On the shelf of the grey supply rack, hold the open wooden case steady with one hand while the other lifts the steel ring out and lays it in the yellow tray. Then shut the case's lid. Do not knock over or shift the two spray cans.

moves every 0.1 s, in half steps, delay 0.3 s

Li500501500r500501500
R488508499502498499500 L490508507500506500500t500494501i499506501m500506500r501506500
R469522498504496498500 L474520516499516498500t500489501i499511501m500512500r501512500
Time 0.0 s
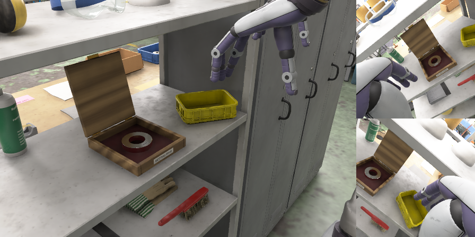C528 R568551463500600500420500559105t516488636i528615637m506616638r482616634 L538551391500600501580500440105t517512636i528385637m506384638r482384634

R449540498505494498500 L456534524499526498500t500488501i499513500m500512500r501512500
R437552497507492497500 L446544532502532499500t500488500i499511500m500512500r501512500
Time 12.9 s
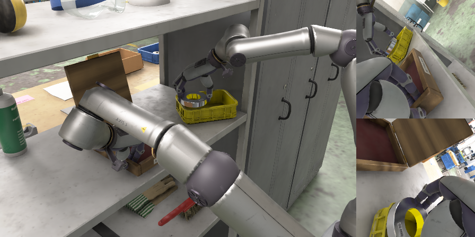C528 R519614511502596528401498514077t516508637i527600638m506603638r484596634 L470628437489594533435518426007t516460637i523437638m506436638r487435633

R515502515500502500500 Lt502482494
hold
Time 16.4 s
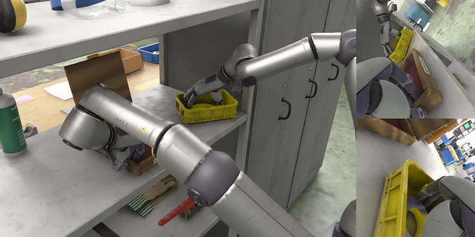C528 R527631520503596529401498516098t517496637i528611638m506609638r483606634 L470628437489594532435518426007t517460637i523437638m505436638r487435633

R500462500t500490499i500502499m500500499
R499444498t500484499i500504499m500502500
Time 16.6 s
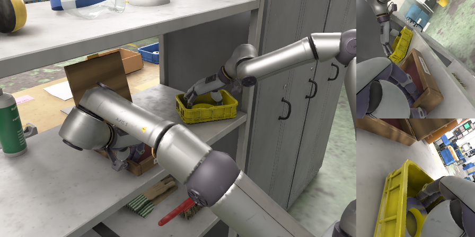C528 R527631520503596529401498516090t516501637i528607638m505608638r483606634 L470628437489594532435518426007t517460637i523437638m506436638r487435633

R499438498t500483498i500505499
R499448498t500494499i500502499m500501500
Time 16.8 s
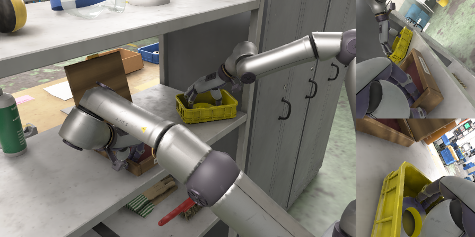C528 R527628520503596529401498516078t517510638i527603639m506605638r483606634 L470628437489594532435518426007t517460637i523437638m506436638r487435633

R500464500t500501500
Ri500499500
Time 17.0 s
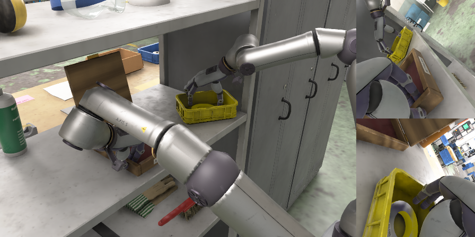C528 R527621519503596529401498516092t517497637i527606638m505606638r483607634 L470628437489594532435518426007t517460637i523437638m505436638r487435633

hold
hold
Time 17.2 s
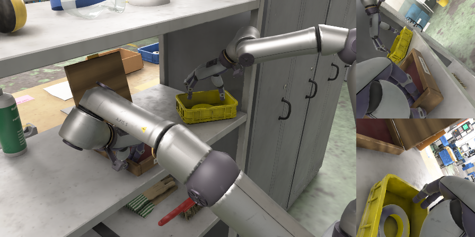C528 R527616519503596529401498516097t517494637i528607638m506607638r483607634 L470628437489594532435518426007t517460637i523437638m505436638r487435633

hold
R481496491500504504500t500502500i500497500m500497500r500499500 Lt501488496i500506497m500508496
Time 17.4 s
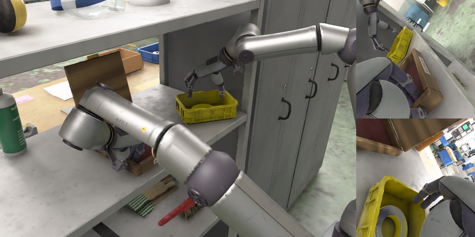C528 R527615519503596529401498516094t517496637i528606638m506607638r483607634 L470628437489594532435518426007t517460637i523437638m505436638r487435633

R459490481501506508500t500508500i499494500m500495500r501493500 Lt500496499i500502499m500503499r500501500
R438488468503508512500t500510500m500495500r501491500 L498498501t500501500i500499500m500499500r500499500
R423484460505512515500t500503500i499495500m500495500r500496500 L498494501t500501500i500499500m500499500r500498500
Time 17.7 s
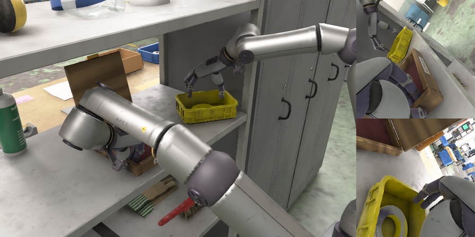C528 R527615519503596529401498516094t517496637i528606638m505607638r483607634 L470628437489594532435518426007t517460637i523437638m505436638r487435633

R415482456506512519500t500503500i500495500m500495500r500497499 L500478500t500502500i500498500m500498500r500497500
R411480456506512519500t500503500i500497500m500499500 L504462494t500502500i500498500m500498500r500497500
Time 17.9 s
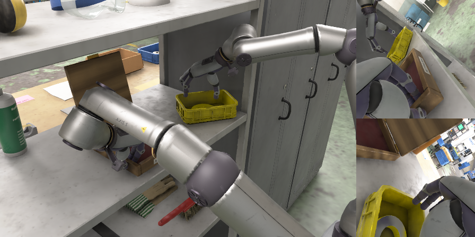C528 R523614517501596529402495519088t517499637i527603638m505604638r483605634 L470628437489594532435518426008t516460637i524436637m505436638r487435634

R411478456505512522500t500515500i499492501m500496500r500498500 L511462467t500505499i500495500m500494499r500495500
R410472454506512524500t500501500i500499500m500498500 L517468435t500510500i501489500m500490499r499490500
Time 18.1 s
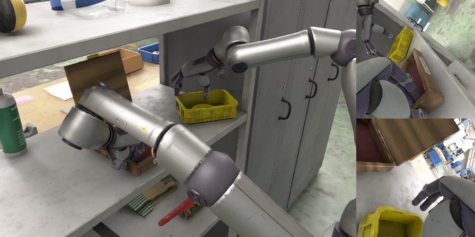C528 R515612513497595531403490523080t517504637i527600638m506601638r484599634 L470628437489594532435518426010t516462637i524435638m505434639r487434634

R414466455506510524500t500508500i500494500m500495500 L522474416499502498500t500515500i501485500m500486499r499488500
R416466454505510526500t500494499i500503499m500499500 L524484406t500517500i502483500m500484500r499487500
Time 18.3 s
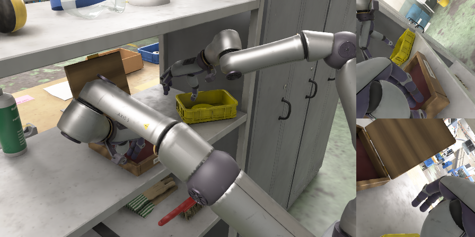C528 R505610508492594533405482527076t517505637i527597638m506599638r484598634 L470624437489594532435518426012t516463637i524434638m506433639r487432634

R423462455506512528500i500503500m500501500 L527492403t500515500i501487500m500486500r499486500
R430458454507512530500 L528496405m500492500
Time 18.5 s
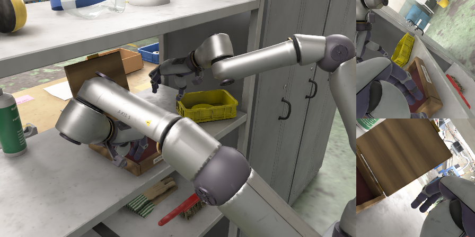C528 R492606502484592536410472532068t517511637i526594638m506597638r484597634 L473620427489594532435518426026t516469637i524427638m505426638r486426634

R433454453506512534500t500497500m500501500 L526496410500500500500
R440448452506510534500 L524496421500498500500
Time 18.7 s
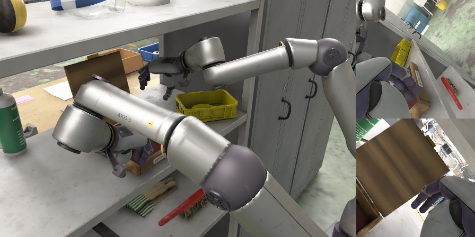C528 R483602497477589539414463535067t517511637i526594638m505595638r484597634 L476618417489594532435518426047t516480637i525416638m505416638r485417634

R444446453506508534500 L517498435
R453444457505508535500 L512498453
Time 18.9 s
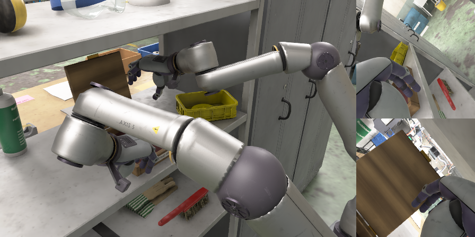C528 R475597492469585542421452538073t517507636i527597638m506597638r484597634 L479618406489594533435518426058t516486637i526412638m505411638r485410634

R459446466503508536500 L507498475
R460450478502506534500 L503500492
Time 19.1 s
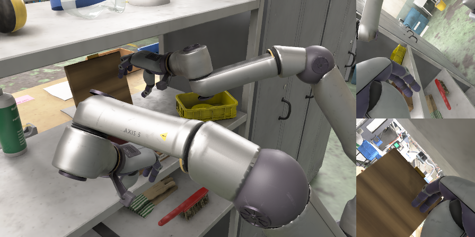C528 R468591486460580545429442540074t517506637i527597638m506597638r484597634 L481618398489594533436518426059t516487637i526411638m506410638r485410634

R454464505502504523500
R450476531501502513500
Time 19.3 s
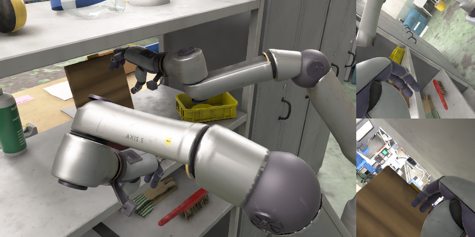C528 R463584482451573548439432541074t517506637i527597638m505597638r484597634 L483617394489594533436518426059t516487637i526411638m506410638r485410634

R448488545
R452496545
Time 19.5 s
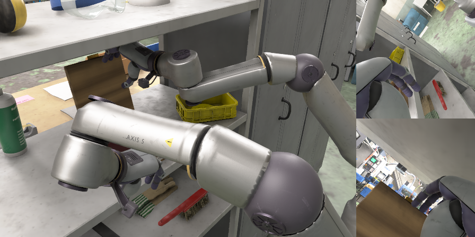C528 R459580480445568549446427542074t517506637i527597638m506597638r484597634 L483617394489594533436518426059t516487637i526411638m506410638r485410634

R460508539
R470518531
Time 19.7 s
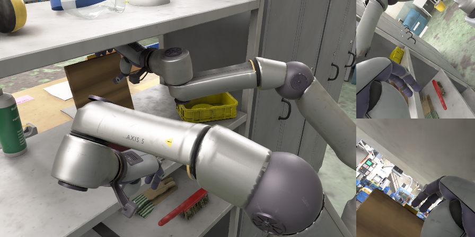C528 R452577484442565549451424542074t517506637i527597638m505597638r484597634 L483617394489594532436518426059t516487637i526411638m506410638r485410634

R478522520
R486520513
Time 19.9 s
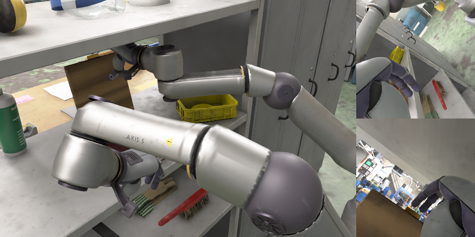C528 R447577489442565549451424542074t517506637i527597638m505597638r484597634 L483617394489594532436518426059t516487637i526411638m506410638r485410634

R492512508
hold
